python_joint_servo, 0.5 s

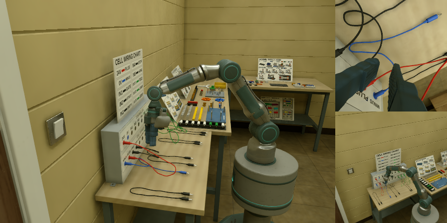R joints -26 29 82 18 64 -32, 557 338 148, -4 30 -95, -77 60 22, 22. Torso joints 28. Base. Camera 125 1365 716, 30 -89 -34, -95 -32 0
arm.servo_j([-0.457, 0.512, 1.439, 0.322, 1.112, -0.560])
arm.gripper.move(0.022)
torso.move(0.028)
base.move(0.000, 0.000, 0.000)

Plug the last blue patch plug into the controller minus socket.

arm.servo_j([-0.497, 0.539, 1.357, 0.282, 1.413, -1.109])
arm.gripper.move(0.019)
